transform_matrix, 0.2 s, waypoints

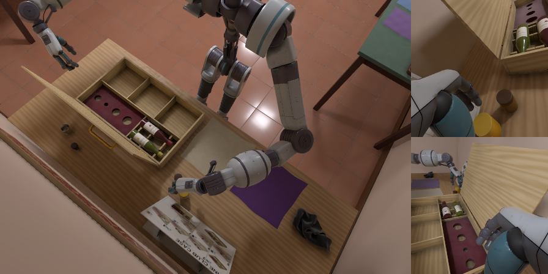R 528 -560 1085, -32 27 -91, 65 76 0, 60, tips 21 18 153, 30 98 155, 6 98 155. L 673 262 909, 0 0 -100, -58 81 0, 71, tips 21 -12 153, 30 -104 155, 6 -104 155. Base. Camera 906 425 2197, -36 -18 -91, -59 80 8
right matrix: -0.691 0.646 -0.324 0.528 0.586 0.764 0.272 -0.560 0.423 -0.002 -0.906 1.085; gripper: 0.060; thumb: 0.021 0.018 0.153; index: 0.030 0.098 0.155; middle: 0.006 0.098 0.155
left matrix: -0.813 -0.582 0.003 0.673 -0.582 0.813 0.002 0.262 -0.003 0.000 -1.000 0.909; gripper: 0.071; thumb: 0.021 -0.012 0.153; index: 0.030 -0.104 0.155; middle: 0.006 -0.104 0.155
base: 0.000 0.000 0.000

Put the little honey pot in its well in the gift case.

right matrix: -0.691 0.646 -0.325 0.528 0.586 0.763 0.273 -0.561 0.424 -0.002 -0.906 1.084
left matrix: -0.846 -0.533 -0.003 0.678 -0.533 0.846 0.002 0.259 0.002 0.003 -1.000 0.906
